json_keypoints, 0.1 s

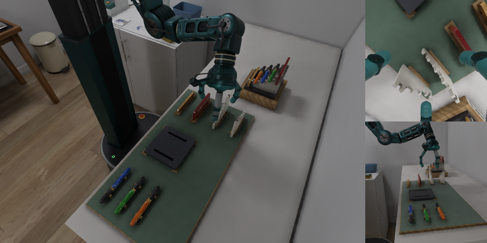R 542 -176 994, 0 0 -100, -20 98 0, 105, tips 0 -62 153, 52 30 153, -52 30 153. Base. Camera 630 -698 1526, -24 59 -77, 92 38 0
{"arm": {"points": [542.5, -175.9, 1113.5, 554.6, -236.9, 993.4, 529.5, -114.7, 993.6], "thumb": [0.0, -62.1, 152.6], "index": [52.0, 30.0, 152.9], "middle": [-51.9, 29.9, 152.8]}, "base": [0.0, 0.0, 0.000]}

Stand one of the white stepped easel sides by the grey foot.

{"arm": {"points": [546.9, -168.2, 1111.4, 560.2, -226.7, 991.3, 532.8, -109.4, 991.5], "thumb": [0.0, -58.1, 152.6], "index": [50.0, 29.0, 152.9], "middle": [-49.9, 28.9, 152.8]}, "base": [-0.2, 0.0, 0.000]}
